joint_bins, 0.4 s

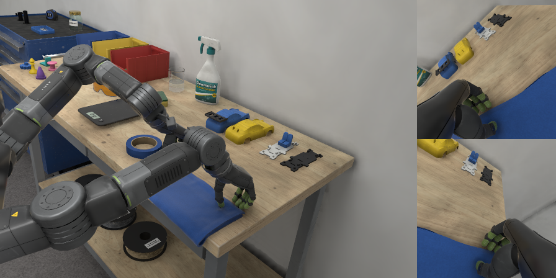R joints 120 -15 -82 23 -93 68 -168, 711 125 19, -4 3 -100, 87 49 -2, 28, tips 15 25 124, 21 68 125, 4 68 125, -13 69 122, -28 70 109. L joints -22 131 51 107 86 -84 90, 551 311 19, -4 -3 -100, -75 -65 5, 27, tips 15 -26 124, 21 -68 125, 4 -68 125, -13 -69 122, -28 -70 109. Torso joints 111. Camera 632 -619 595, 1 88 -47, 100 3 8

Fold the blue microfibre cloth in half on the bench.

127 129 127 130 127 127 129 74 128 128 128 128 128 128 128 128 128 128 128 128 128 128 128 127 128 127 128 127 129 129 75 128 128 128 128 128 128 128 128 128 128 128 128 128 128 128 128
